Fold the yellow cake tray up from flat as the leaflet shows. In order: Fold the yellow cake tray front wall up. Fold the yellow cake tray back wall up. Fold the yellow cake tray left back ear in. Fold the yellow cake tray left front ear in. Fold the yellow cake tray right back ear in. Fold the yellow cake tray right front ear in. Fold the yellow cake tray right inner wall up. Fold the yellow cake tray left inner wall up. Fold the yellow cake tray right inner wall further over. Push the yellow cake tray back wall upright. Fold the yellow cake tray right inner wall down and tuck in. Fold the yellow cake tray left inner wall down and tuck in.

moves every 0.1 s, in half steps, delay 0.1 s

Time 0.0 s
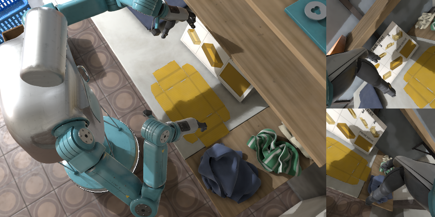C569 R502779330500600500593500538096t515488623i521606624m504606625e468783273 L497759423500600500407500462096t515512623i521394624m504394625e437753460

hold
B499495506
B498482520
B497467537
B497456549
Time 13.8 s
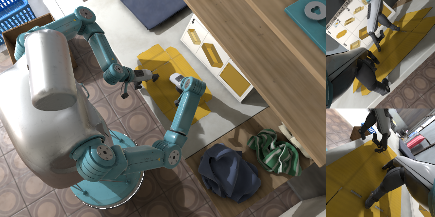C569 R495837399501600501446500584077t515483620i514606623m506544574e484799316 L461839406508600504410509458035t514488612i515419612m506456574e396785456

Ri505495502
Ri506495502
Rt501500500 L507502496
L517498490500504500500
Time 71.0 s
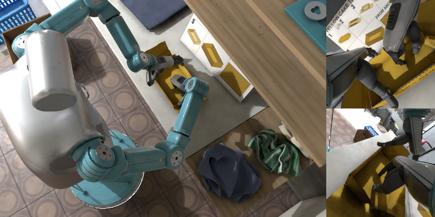C569 R497836397500600501441500581018t515523624i516570625m506543574e486797315 L484828416506600503415507448096t515532609i525379613m505370617e418753454

Rt505502500
R501508497
R501482497
R502450499i500501500
R503418501t498499500i501499500
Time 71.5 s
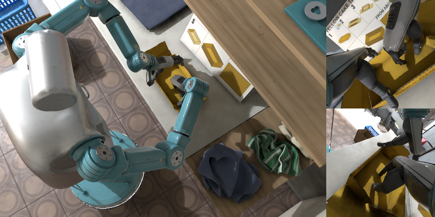C569 R497835396500600500441500581018t519525624i514572625m506543574e487797314 L485828416506600503415507448096t515532609i525379613m505370617e418753454

R508412491504502502500t496499500i501498500
R527426466508504507500 L489524504
R544446443513504511500
R552462429517504513500t499499500
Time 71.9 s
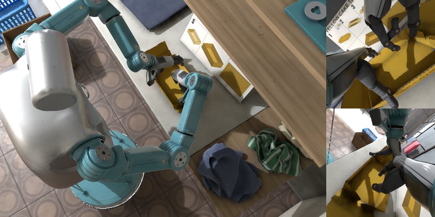C569 R499817393498600503443497582017t516525624i515570625m506543574e491792312 L484828416506600503415506448096t515532609i525379613m505370617e418753454

R555476423520506514500
R557488417522504515500
R558498416523502517500
R558508416526502517500
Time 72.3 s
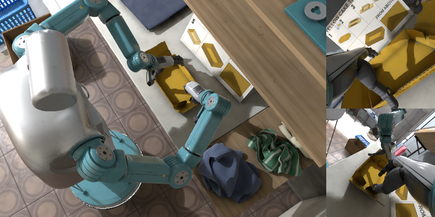C569 R510811377489598518447479582018t515524624i515570625m506543574e493793297 L484828416506600503415506448096t515532609i525379613m505370617e418753454

R553524424526500517500
R542552440522500515500
R528568461519500512500
R514564480512500509500
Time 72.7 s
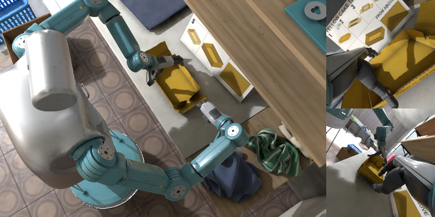C569 R521816361477590536451457576018t515524624i515570625m506543574e491794288 L484828416506600503415506448096t515532609i524380613m505370617e418753454

R505548493506500503500
R500524500
R501508502
hold
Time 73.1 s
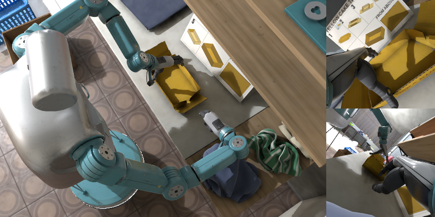C569 R522825359473586543453450573018t515524624i515570625m506543574e489796289 L484828416506600503415506448096t515532609i524380613m505370617e418753454

hold
R484498528t500504500i500495500
R468494553
R460492564t500504500
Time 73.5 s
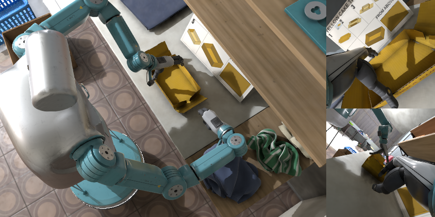C569 R520825362473587542453450573016t515525624i515568626m506543574e488797290 L485828416506600503415506448096t515532609i524380613m505370617e418753454

R462490563t500503499i500496499
R460490564t500510498i501490497m500500497
R460492567t500501500i500498500m500501500
R464500562498500501500t500505499i501494499m500500499
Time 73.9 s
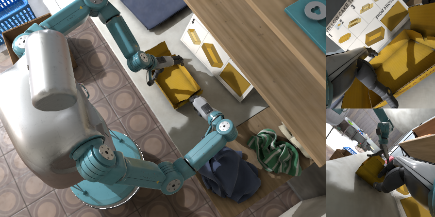C569 R511823376473587542453450573005t515532623i516560624m506543573e486800294 L484828416506600503415506448096t515532609i524380613m505371617e418753454

R471512554495500498500t499496501i499506501m500500502
R481522536485500490500t500497501i499505501
R487534521474500483500i498511503
R494534513469500481500i498510503
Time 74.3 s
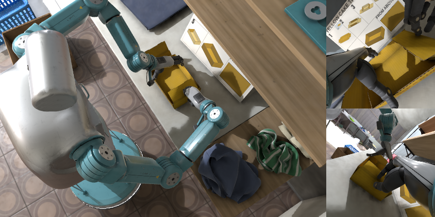C569 R506825385478591535451458576007t515530624i516561624m506544574e484801300 L484828416506600503415506448096t515533609i524379613m505370617e418753454

R497534506466500480500 Lt500499501
R497542506463500480500i499507502
R497548506461500481500
R498556505462502482500
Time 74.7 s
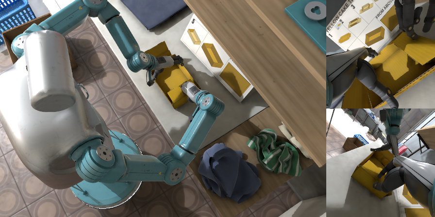C569 R505824386491598516447481582009t515529624i516562624m506544575e488798303 L484828416506600503415506448096t515533609i524379613m505370617e418753454

R500560500467502482500i498510503
R506504503501500502500t500499500i498514504 L505504504500500500500
R507504501506500506500i497517505 Lm499526509
Ri498515503 Lt499496503m500520507
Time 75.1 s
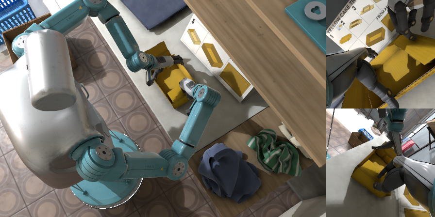C569 R505823388495599510446489584012t515528624i515567626m506544575e490796306 L485828417508600504415509449096t516536607i522378613m504377620e418753454

Lt499494504m501516505
Ri499504501 L496508498
Ri499500500 Lt499494504m501514504
R505488497497498499500i500498500 L497508499498500504500t499493505
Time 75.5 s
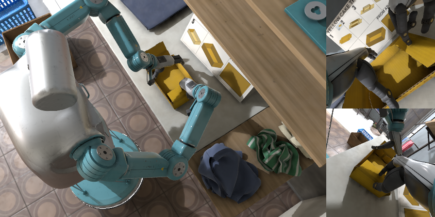C569 R505824388496600509446490584016t515528624i514574627m506544575e489796306 L485828417507600503415507448096t515536607i521378613m503380621e418753454

R511464499496498500500i500496499 Lt499491506
R524448514495498498500i501495499 Lt499491506i500501501
R535446538495498498500i501494499 Lt499490506i500502501
R543462559492498498500i501495499 Lt499489507
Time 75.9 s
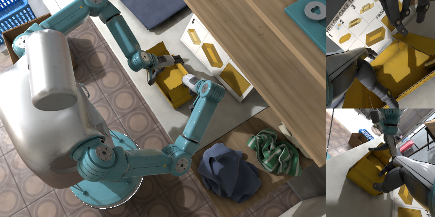C569 R508816390496600506445493583014t515528624i514570626m506543575e492792309 L485828416506600503415506447096t515534608i521378613m504380621e418753454

R544488574491500496500
R536522576492500493500 Lt500487508i500502501m502513503
R523552570494500494500
R512572549 Lt500486508i500503501
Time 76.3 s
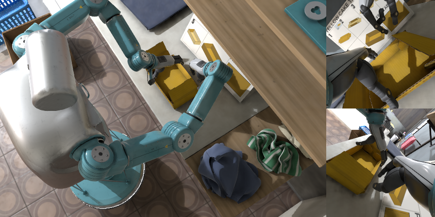C569 R516816405499600499444500583013t515528624i515567626m506543575e495779327 L485828416505600502415506447096t515533609i521380614m504379621e418752454

R503578526
R498562508501500497500
R492538498
R489516493 Lt499489506i500500501m501514504
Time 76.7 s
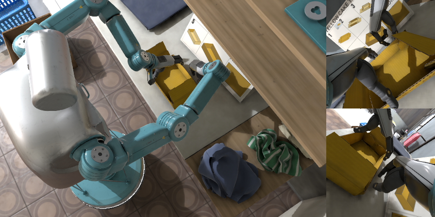C569 R516829410500600499444501583013t515528624i515567626m506543575e491777336 L485828416505600502415505447096t515533610i521381614m504379620e418752454

R487506489
R491502492
hold
Lt500495503i500499499
